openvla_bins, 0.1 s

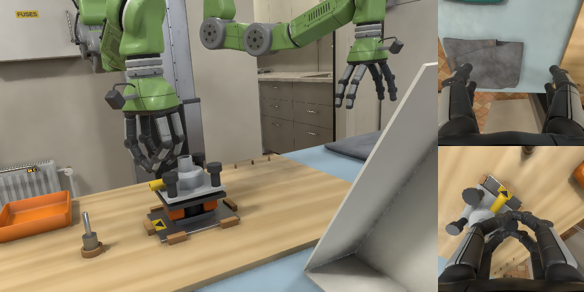R -108 29 580, 9 96 25, -90 -3 43, 0, tips 19 -2 145, 18 6 146, -18 3 145, -18 -5 146. L 375 -119 833, 9 96 25, -91 18 -38, 126, tips 18 74 147, 18 -74 147, -18 -74 147, -18 74 147. Base. Camera 280, -9 -96 -25

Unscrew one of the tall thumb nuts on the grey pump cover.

128 128 128 125 85 115 0 128 128 128 128 128 128 128 128 128 128 128 128 128 128 128 128 128 128 255 128 128 128 128 128 128 128 128 128 128 128 128 128 128 128
